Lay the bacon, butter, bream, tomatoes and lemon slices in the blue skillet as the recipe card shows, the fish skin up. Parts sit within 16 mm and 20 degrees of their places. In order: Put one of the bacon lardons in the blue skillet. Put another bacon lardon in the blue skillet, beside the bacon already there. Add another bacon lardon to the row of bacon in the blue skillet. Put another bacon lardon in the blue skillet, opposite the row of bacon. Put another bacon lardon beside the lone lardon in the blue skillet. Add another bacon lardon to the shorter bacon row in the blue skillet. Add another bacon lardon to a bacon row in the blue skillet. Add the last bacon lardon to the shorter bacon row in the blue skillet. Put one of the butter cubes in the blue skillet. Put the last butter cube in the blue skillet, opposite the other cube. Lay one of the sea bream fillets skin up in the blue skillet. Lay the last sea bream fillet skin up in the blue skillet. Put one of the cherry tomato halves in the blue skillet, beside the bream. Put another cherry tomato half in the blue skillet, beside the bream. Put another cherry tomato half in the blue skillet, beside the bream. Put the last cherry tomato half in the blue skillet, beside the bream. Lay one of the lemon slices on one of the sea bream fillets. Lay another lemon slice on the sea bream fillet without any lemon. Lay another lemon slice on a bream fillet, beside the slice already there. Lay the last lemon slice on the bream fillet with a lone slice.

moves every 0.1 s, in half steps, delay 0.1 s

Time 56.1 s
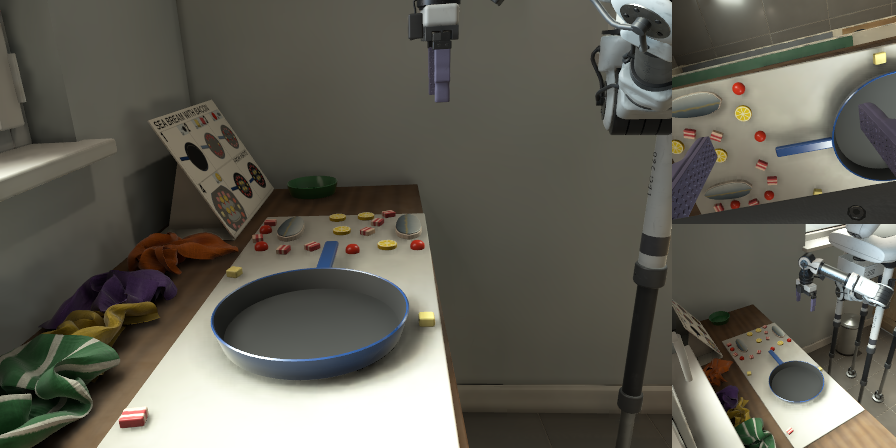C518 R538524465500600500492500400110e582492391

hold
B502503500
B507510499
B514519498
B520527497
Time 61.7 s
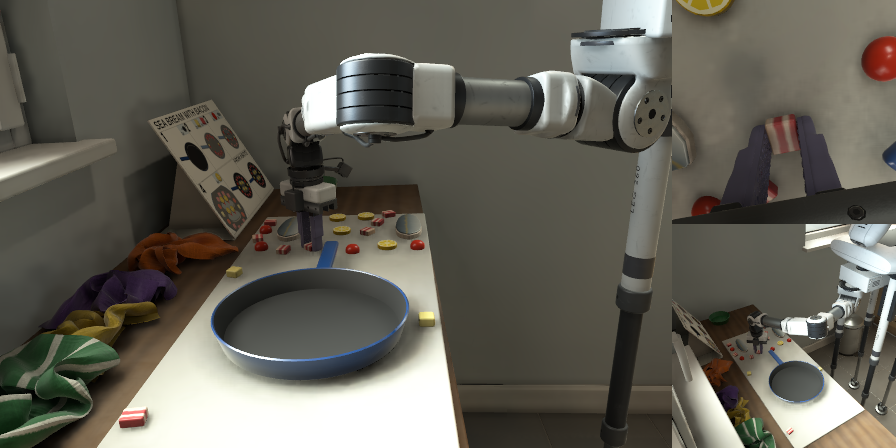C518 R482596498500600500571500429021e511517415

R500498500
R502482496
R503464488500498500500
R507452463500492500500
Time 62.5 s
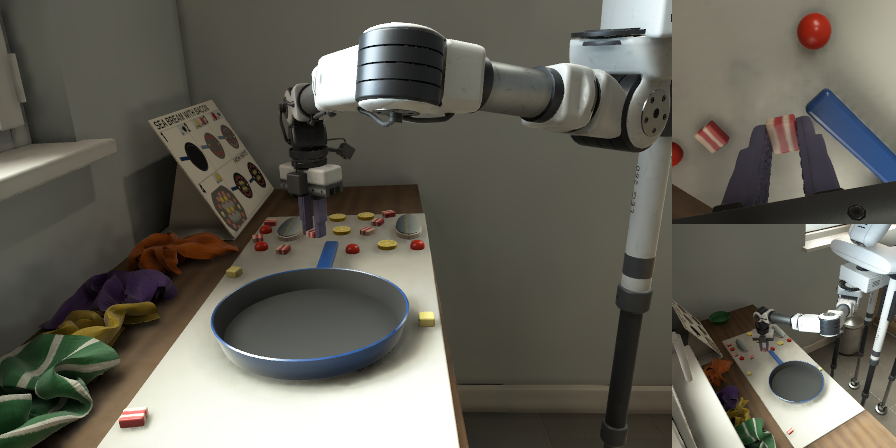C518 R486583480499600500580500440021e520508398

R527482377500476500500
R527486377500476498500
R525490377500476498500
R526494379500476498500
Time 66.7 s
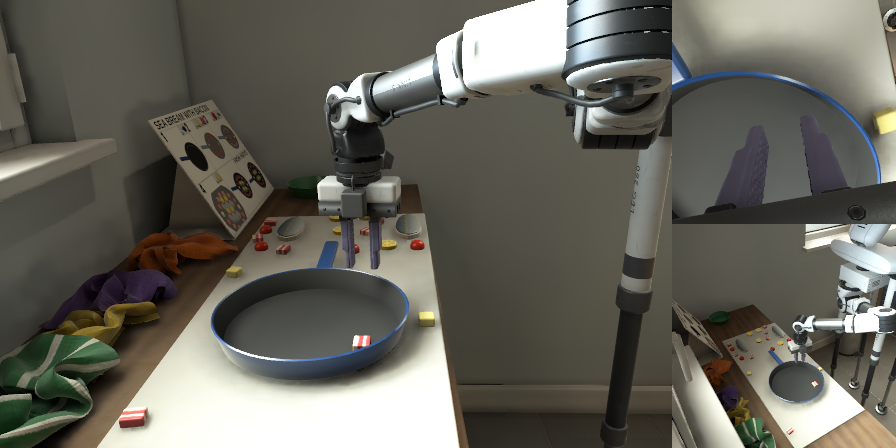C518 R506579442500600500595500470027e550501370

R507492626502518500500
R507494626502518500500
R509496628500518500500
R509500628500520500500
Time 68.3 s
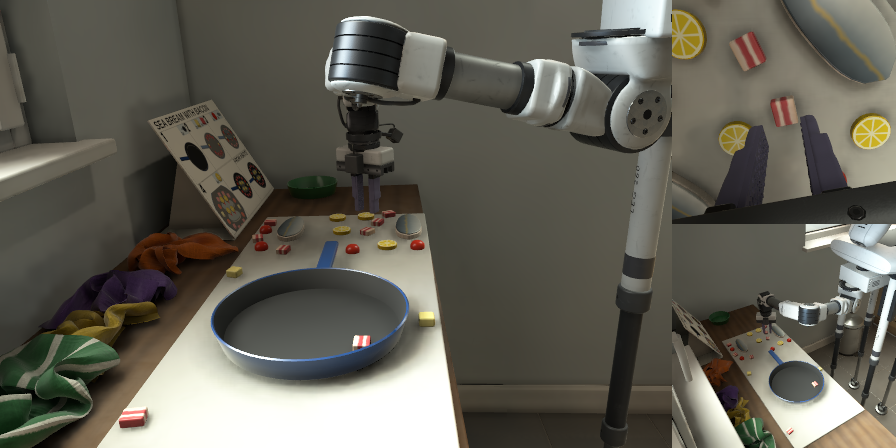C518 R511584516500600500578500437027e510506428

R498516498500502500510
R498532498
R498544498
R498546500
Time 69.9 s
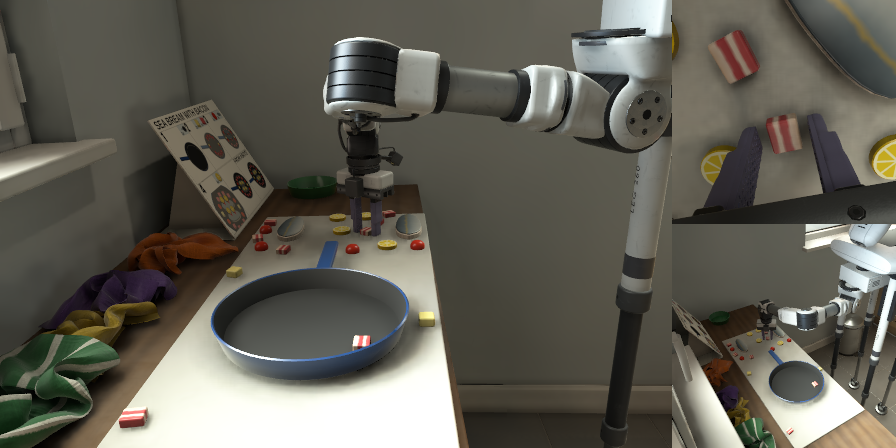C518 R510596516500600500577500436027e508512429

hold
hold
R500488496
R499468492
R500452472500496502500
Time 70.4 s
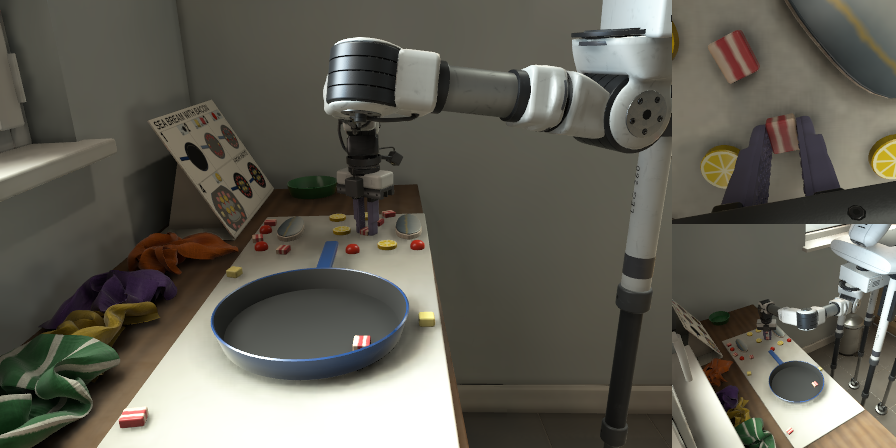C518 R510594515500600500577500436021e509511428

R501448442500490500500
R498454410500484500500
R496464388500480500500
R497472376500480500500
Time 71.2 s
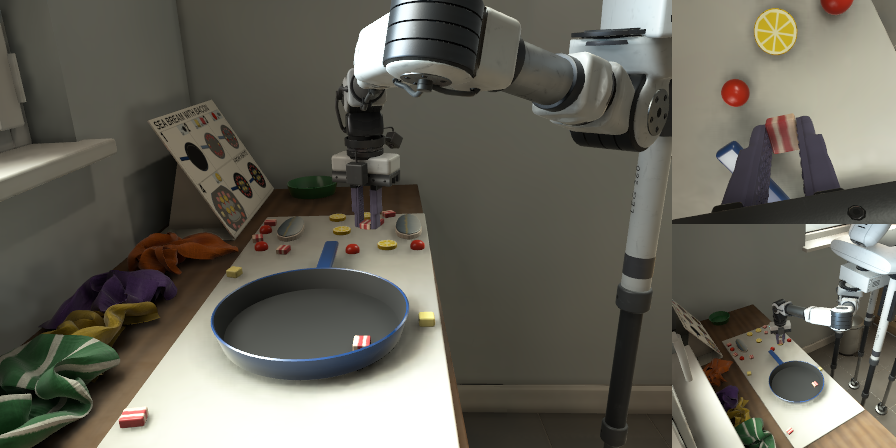C518 R509580475500600500590501456021e531500386

R497496370500478500500
R497498370500478500500
R497500372500480500500
R499504370498480500500
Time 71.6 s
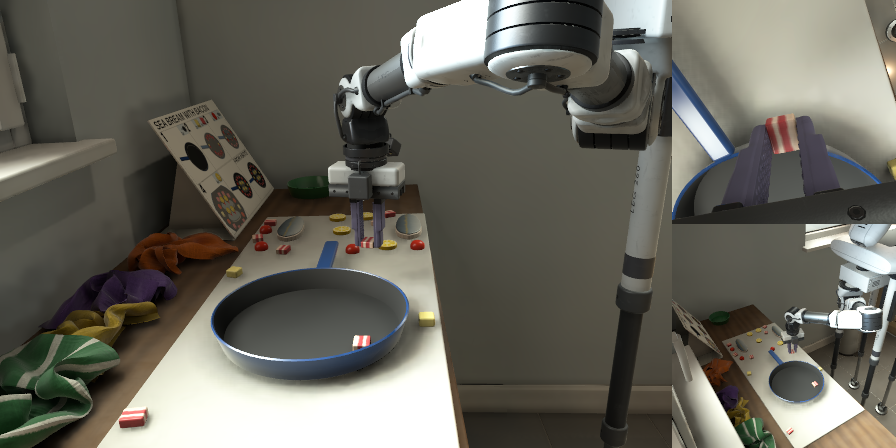C518 R509579448499600501595501470021e553500368

R499508370498478500500
R499512378498480498500
R497514394500482498500
R497518418500486500500
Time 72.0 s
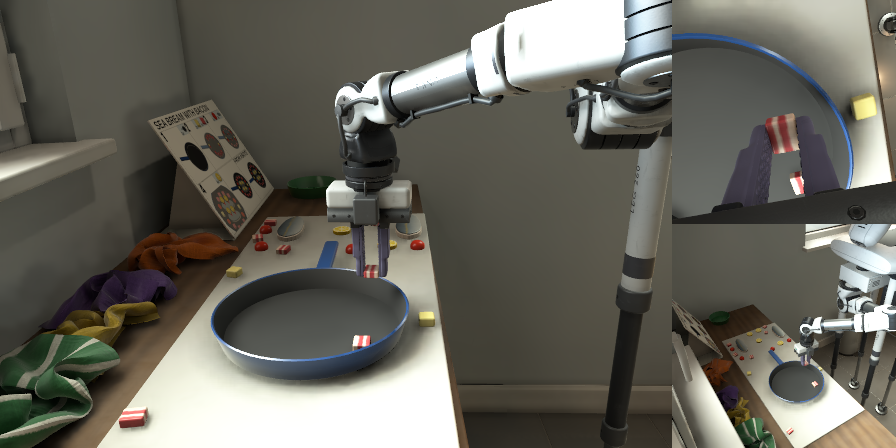C518 R508581422500600500599500484021e573502359

R497522444498490500500
R499520470498494500500
R499510488
hold
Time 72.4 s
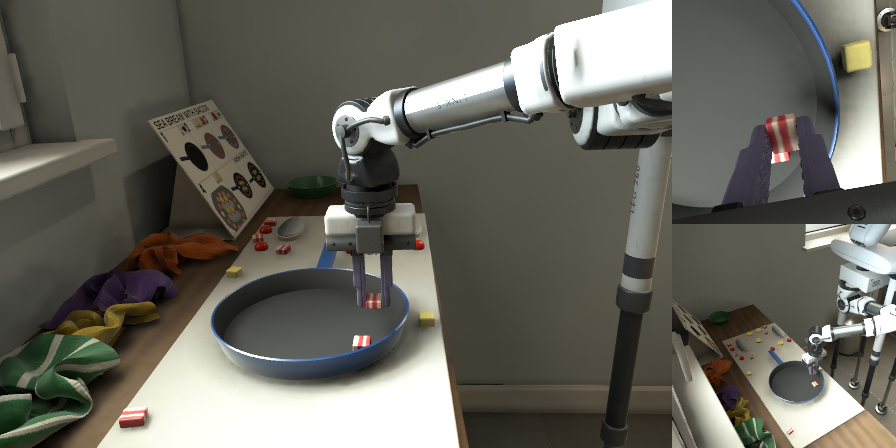C518 R508585412500600500600500491021e577504357

hold
hold
hold
R500522500
R500542500
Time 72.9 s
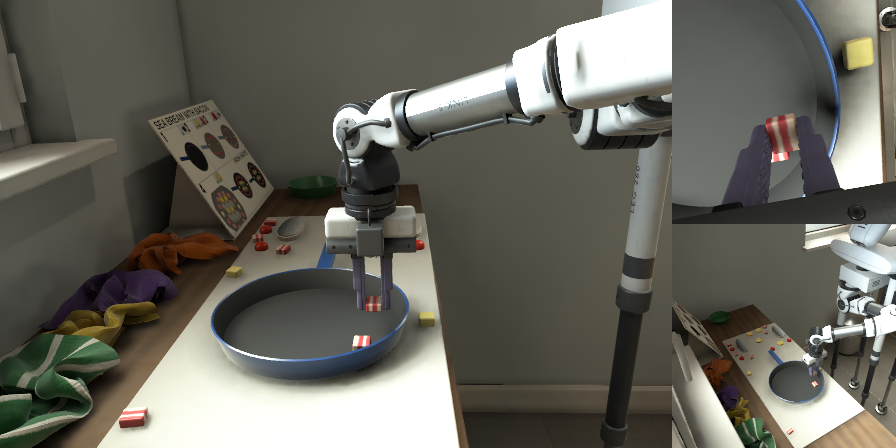C518 R508585411500600500600500491021e577504357

R500550500
R500542500
R502524500
R500508500
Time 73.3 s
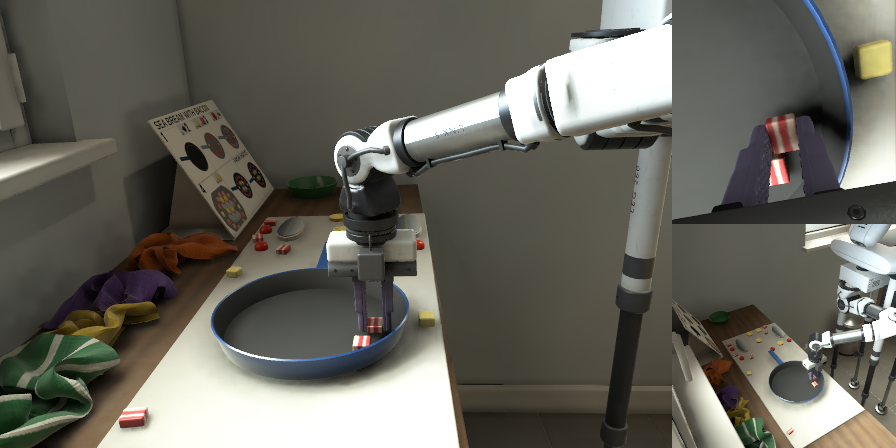C518 R508594411500600500600500491021e575509357

hold
hold
R500500500500500500506
hold
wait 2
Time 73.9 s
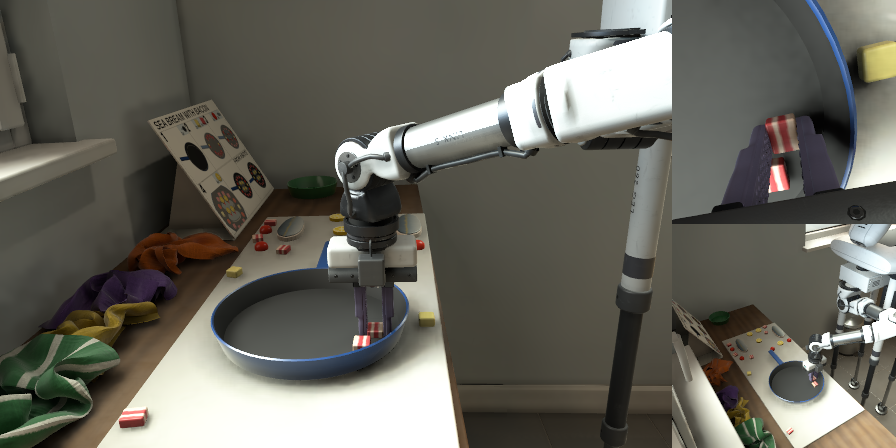C518 R508594411500600500600500491027e575509357

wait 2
R500490504
R501470508
R503456530500504500500
R503452560500506500500
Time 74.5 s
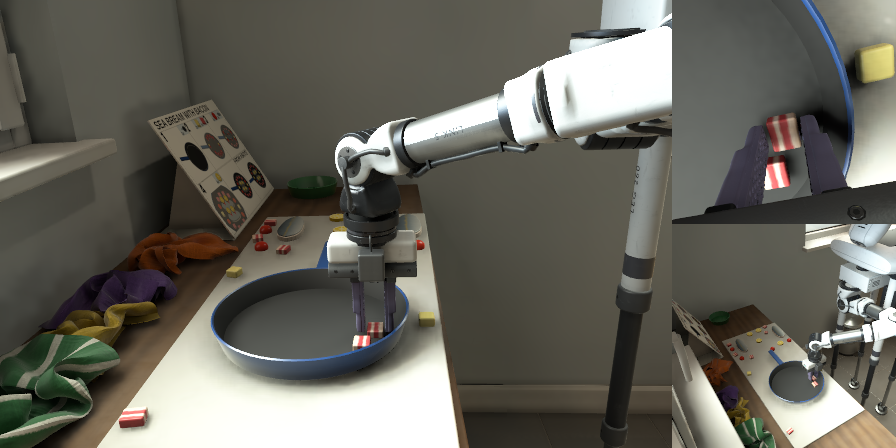C518 R508590413500600500600500491027e574506357

R506456592500510500500
R508464614500510500500
R509472626500512500500
R507480630500512500500
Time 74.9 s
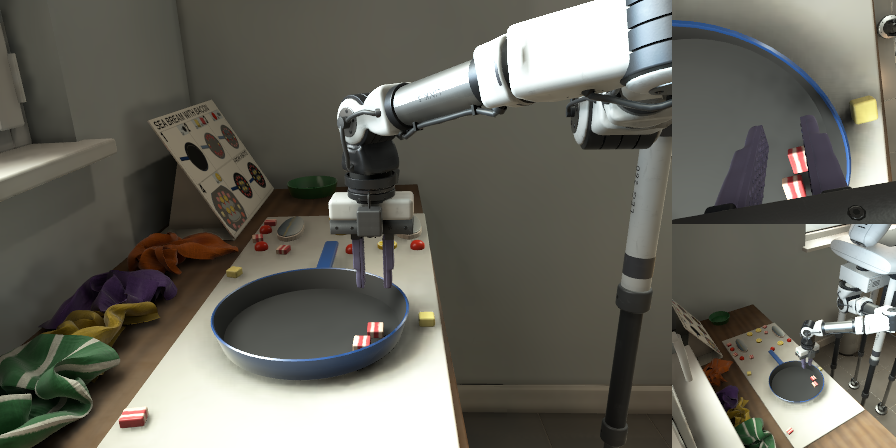C518 R509582433499600500599501484027e560501364

R507486630500512500500
R510488632502512500500e393522564
R510490632502512500500e392534574
R509494630502512500500e397522589
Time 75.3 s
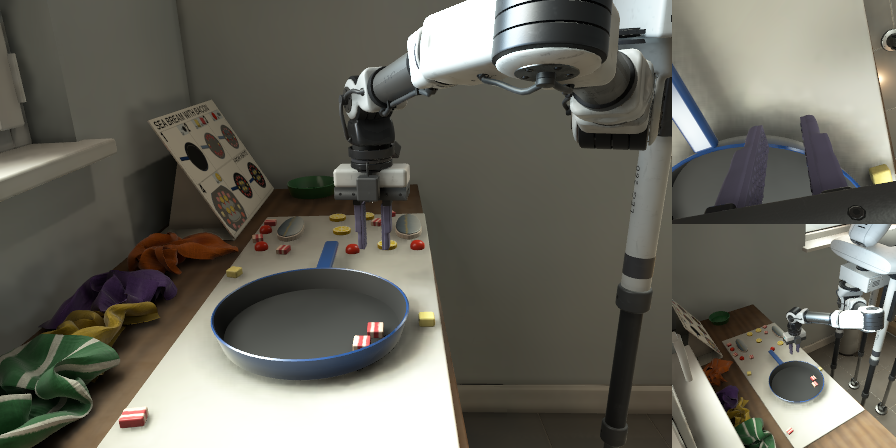C518 R511579460499600500597501475027e538503378

R510496632500512500500
R511498631500512500500
R510500632502512500500
R508502632502512500500
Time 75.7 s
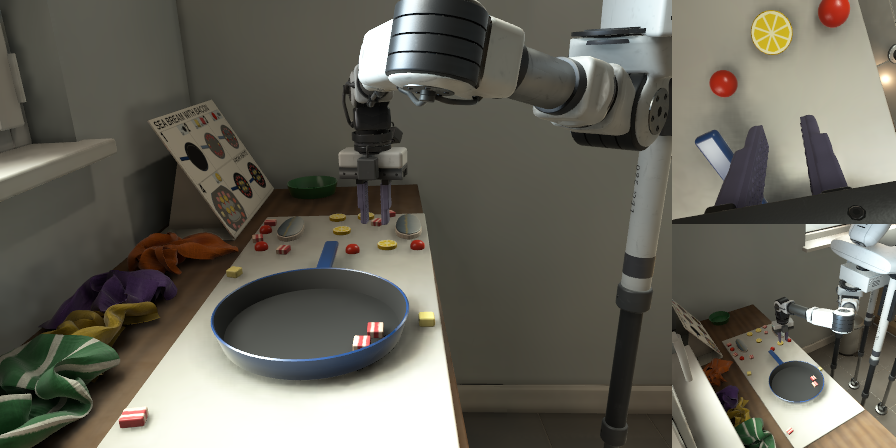C518 R513578487500600499594500467027e519503402

R508504632502510500500
R508508632500512500500
R507512622500510500500
R507516606502510502500
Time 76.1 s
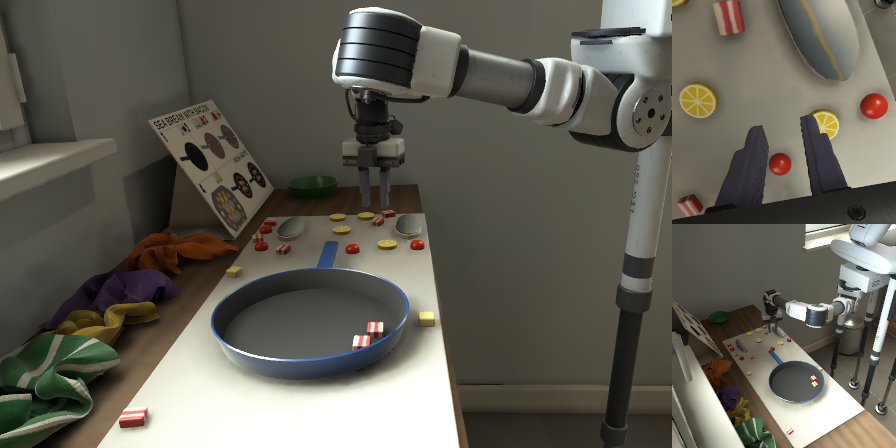C518 R515579514500600499591500459027e510506429

R505518582502508502500
R503520556502506500500
R501518532
hold
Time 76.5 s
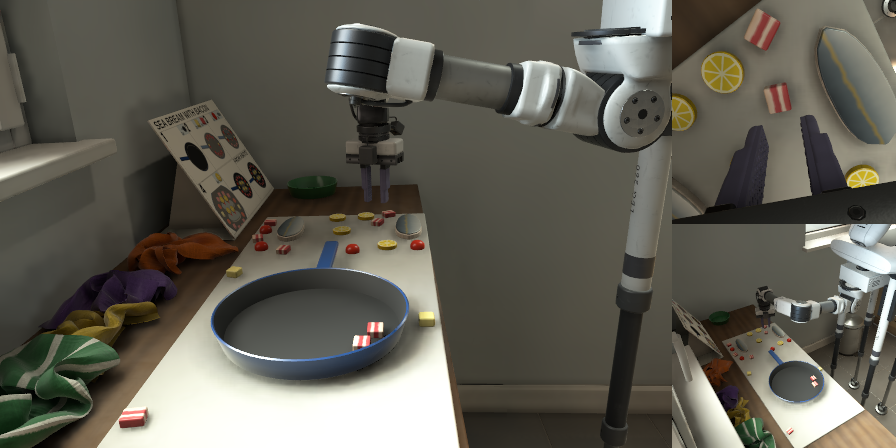C518 R516583530500600500589500455027e508509442

hold
hold
R500514498500502502510
R500530498
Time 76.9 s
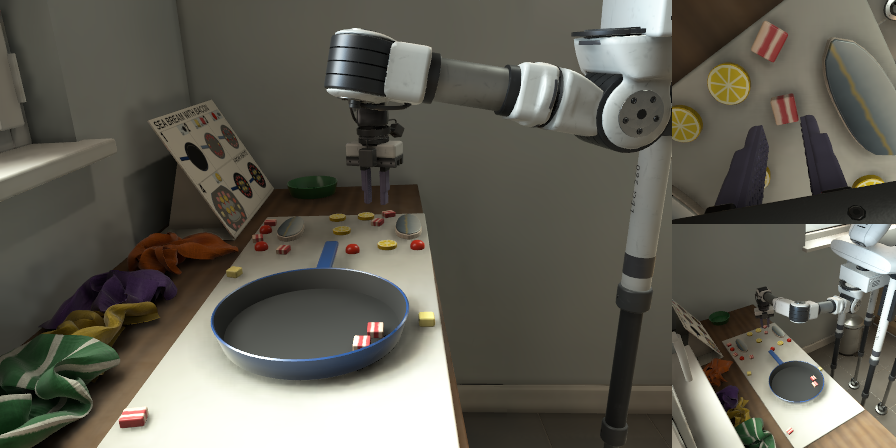C518 R516584530500600500589500455027e508510442

R502544500
R502546500
R502540500
R500528500
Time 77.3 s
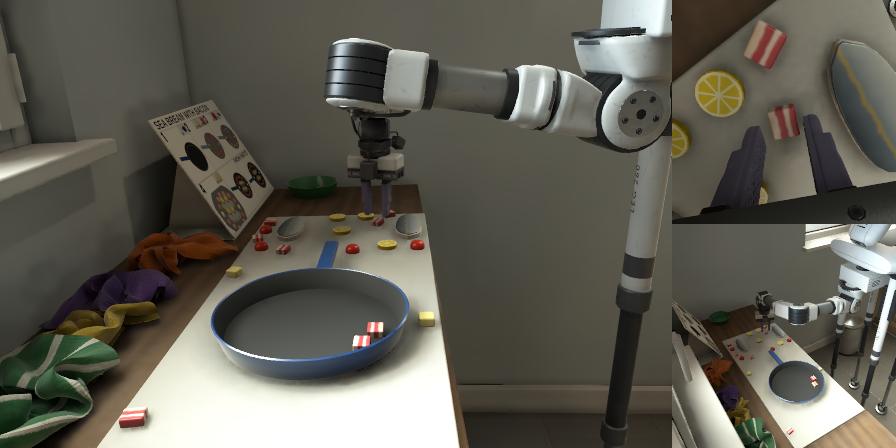C518 R516593530499600500589501454037e507514443

R500514500
hold
R500500500
hold
R500500500500500500482
hold
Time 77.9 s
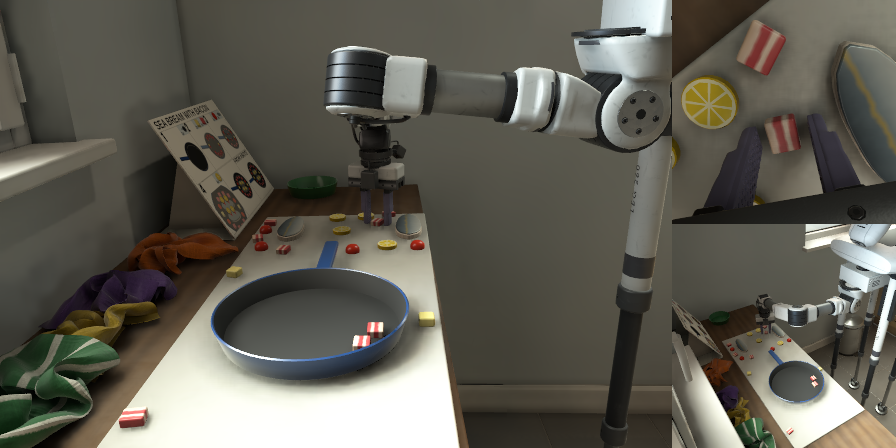C518 R517595530499600500589501454037e507515443

hold
hold
hold
hold
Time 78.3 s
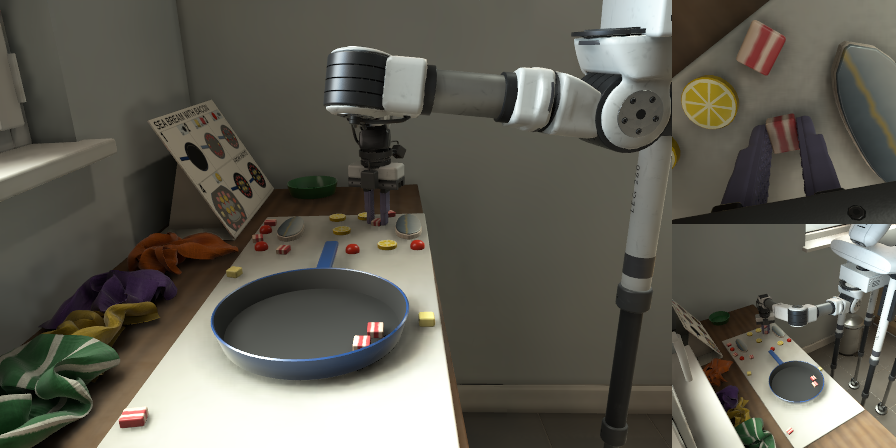C518 R517595530499600500589501454021e507515443

R500496500
R499480494
R498460482
R496450452500496500500
R495452420500490498500
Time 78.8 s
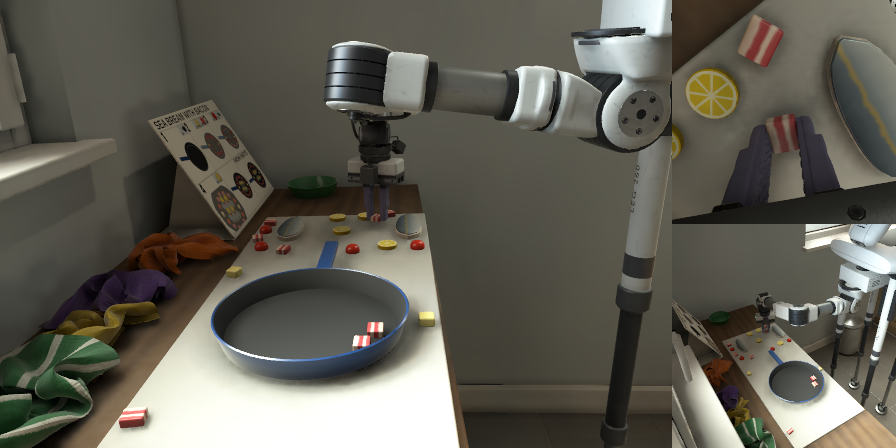C518 R516590528499600500589501454021e508511438

R492460390500488498500
R491466374500488500500
R490474366500486500500
R490482366498486500500
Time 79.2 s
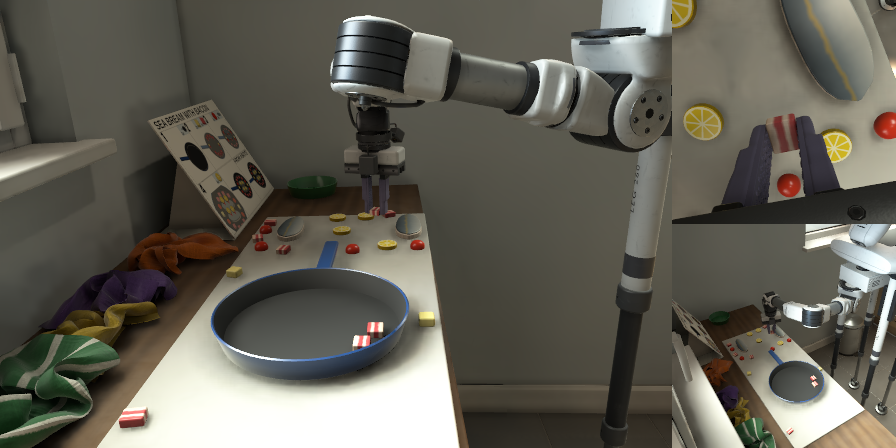C518 R515582505499600501593501462021e515504412

R490488364498486498500
R492492362498486498500
R492494364500486500500
R490496366500488500500
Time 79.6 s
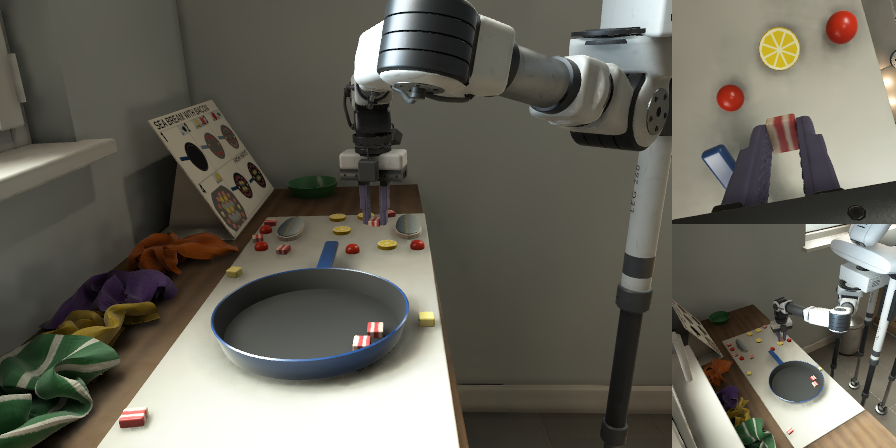C518 R513579477499600500596501472021e530502386

R488498367498488500500
R490502364498486498500
R490506364498486498500
R490508368500486500500
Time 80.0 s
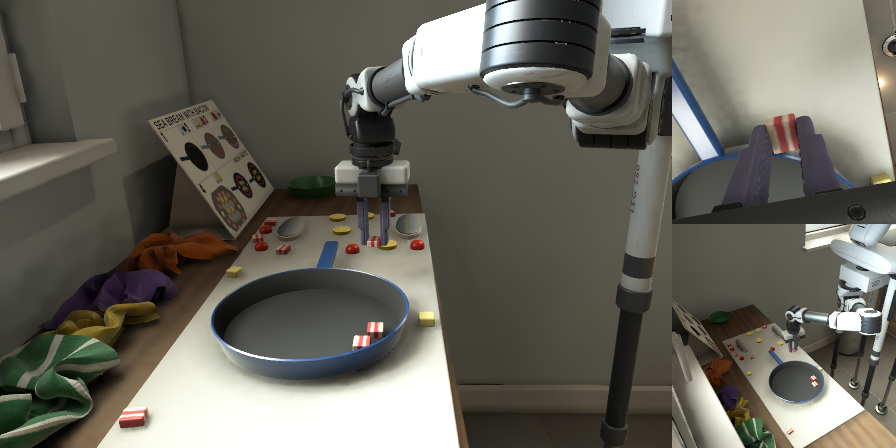C518 R511579449500600500598500481021e553503367

R492512382500488500500
R495516400498490500500e575520463
R496520430498494500500e548518478
R496520456500496500500
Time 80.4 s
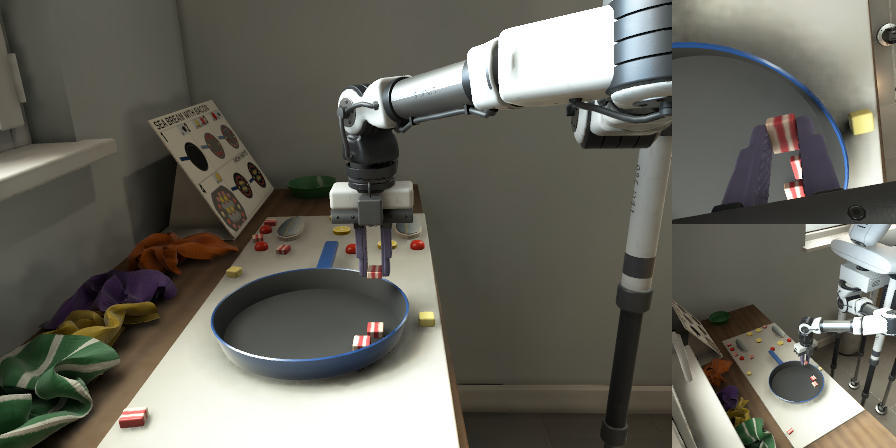C518 R509582426500600500599500489021e569507359

R498514478
R499506492498498500500
R500500500
hold
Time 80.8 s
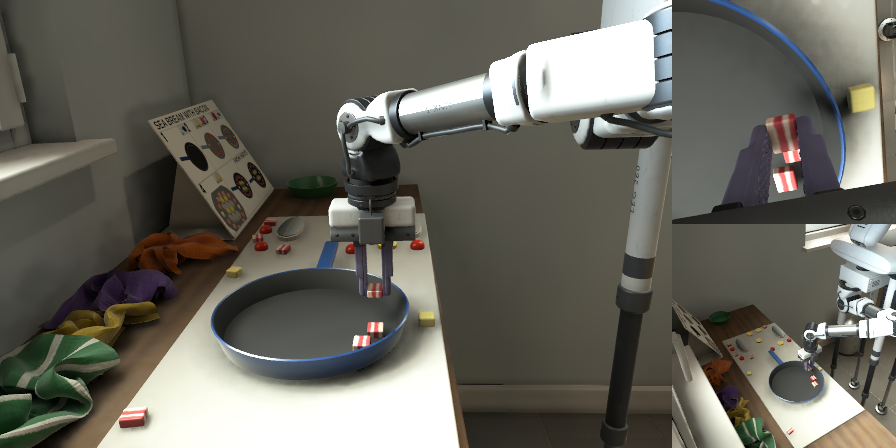C518 R509584422500600500600500490021e571507358

hold
hold
R500522502
R500544502
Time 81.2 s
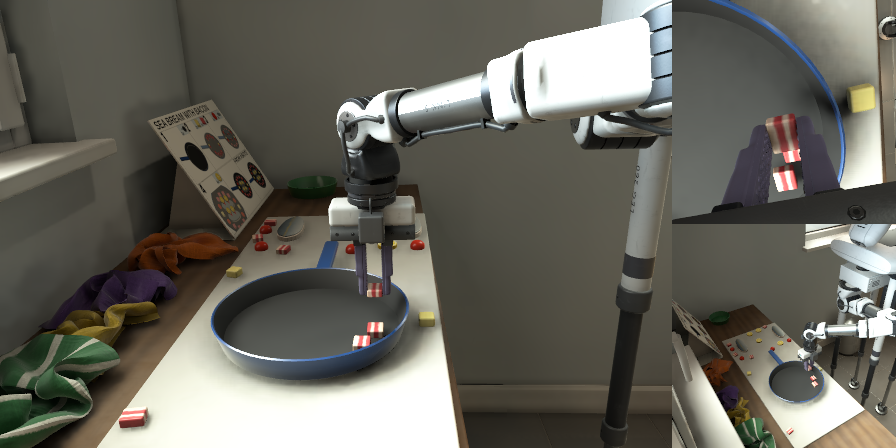C518 R509586422500600500600500491021e570508358

R500550500
R500542498
R502524500
hold
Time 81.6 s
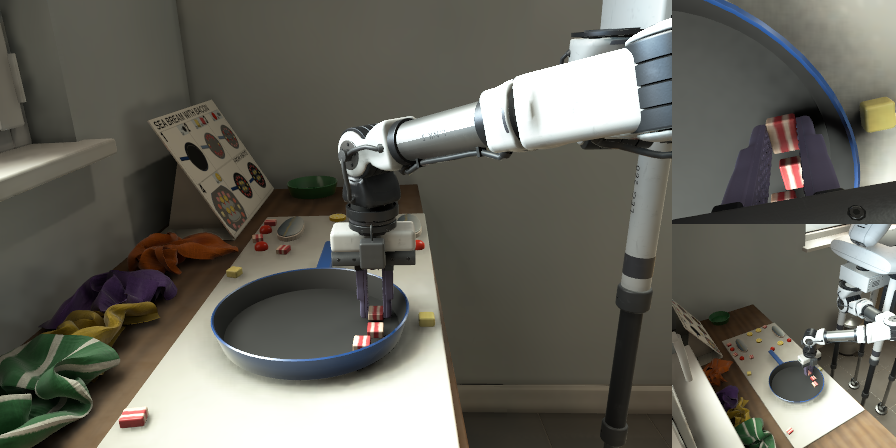C518 R509594422500600500600500491021e568512358

R500500500
hold
R500500500500500500506
R500500500
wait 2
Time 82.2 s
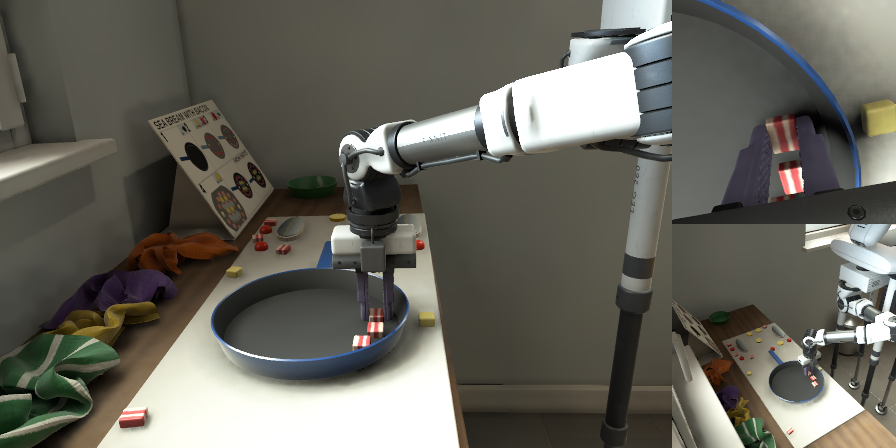C518 R509594422500600500600500491021e568512358

hold
hold
R500496500
R500480500
R497462506
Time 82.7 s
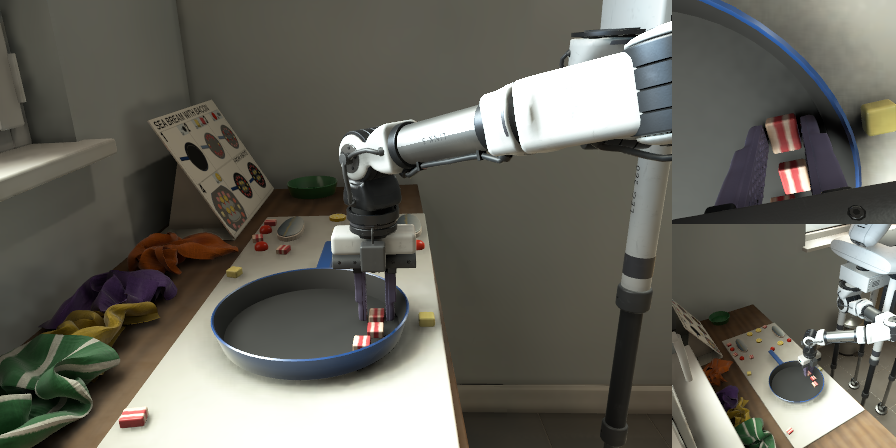C518 R509594422500600500600500491027e569511358

R485448529500502500500
R469444557500504500500
R455452582500508500500
R446462599500508500500
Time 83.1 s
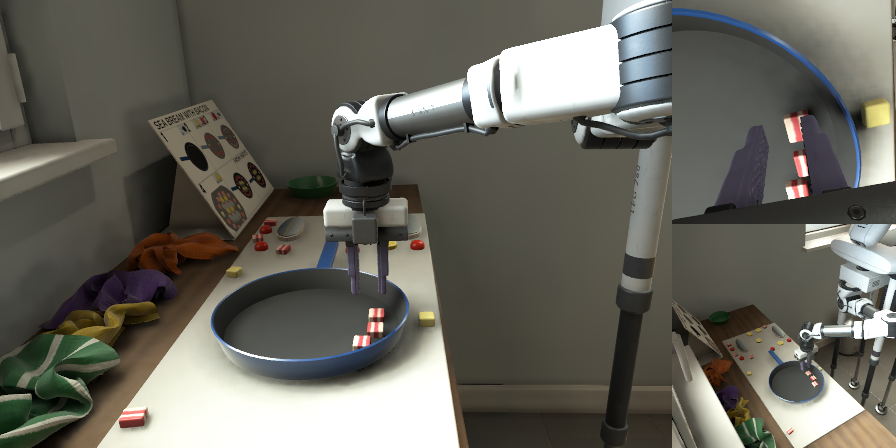C518 R505583429499600500599501489027e559506363

R443472607502508500500
R441480610500508500500
R440488612500508500500
R440494614500508500500
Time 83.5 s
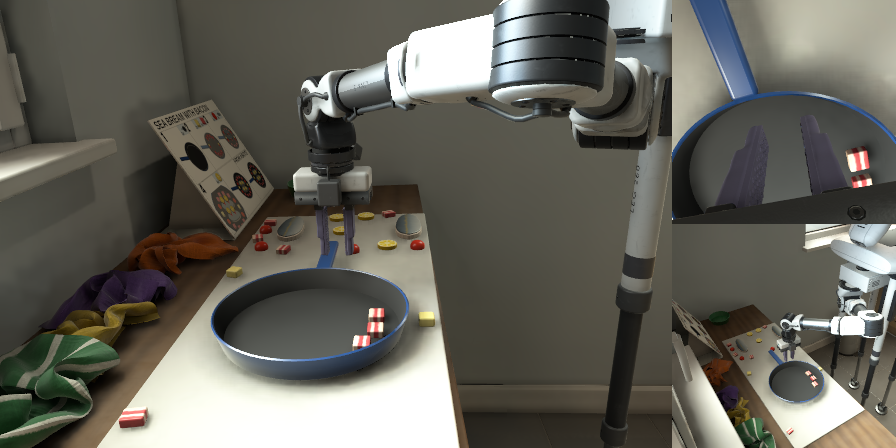C518 R493578452500600500598500482027e537505378

R439500612502508500500
R437502610502508502500
R437508608500508502500
R441512606500508502500
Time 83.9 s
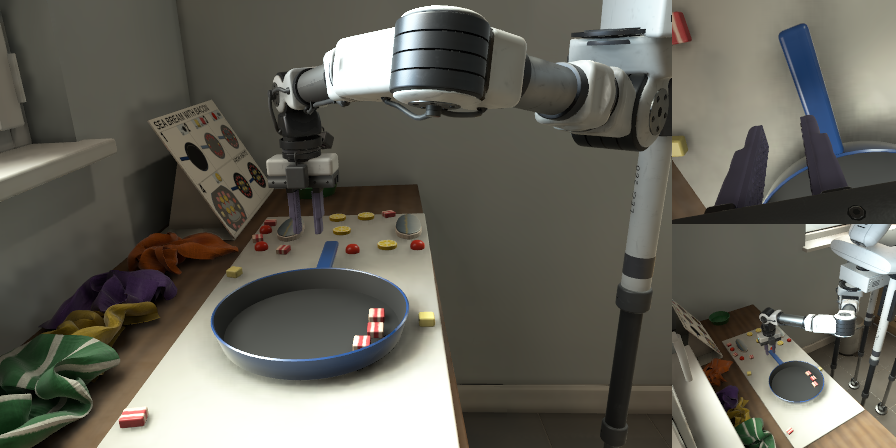C518 R480577475500600500597500477027e520508398

R448518593500508502500
R454522574500506502500
R468524551500504502500
R481524532502504502500
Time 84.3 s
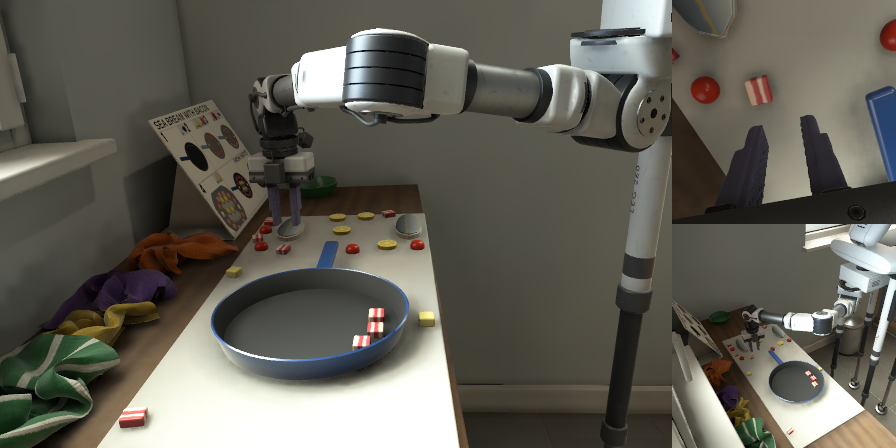C518 R470581493500600500596500472027e512512415

R489516515
hold
R498500500500500500500
hold
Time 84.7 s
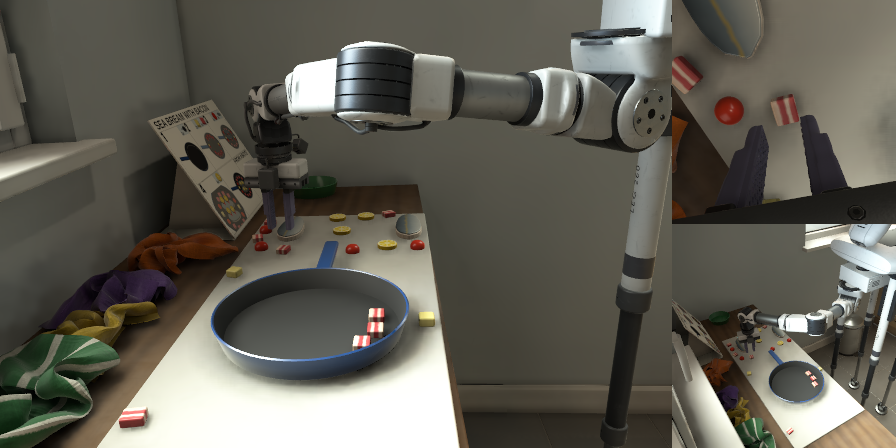C518 R468584496500600500596501471027e511514417

hold
R502516500500498500510
R502532498500496500500
R500544498500496500500
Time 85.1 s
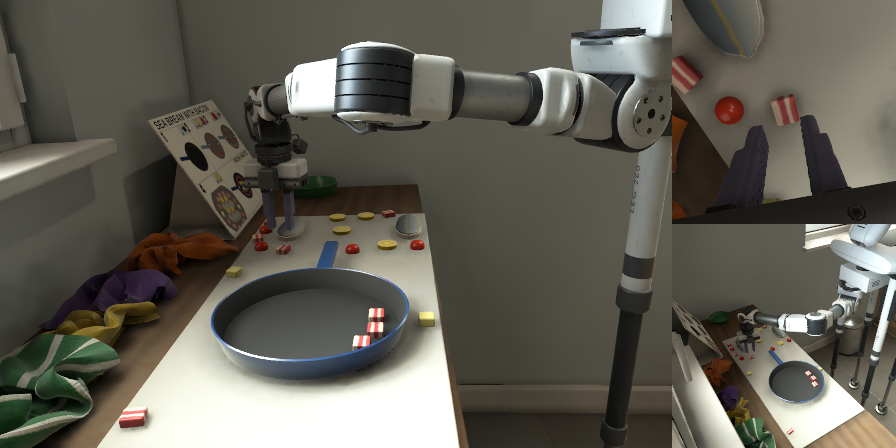C518 R468586496500600500596500472027e511515417

R500546498500496500500
R500540500
R500530500
R500516500
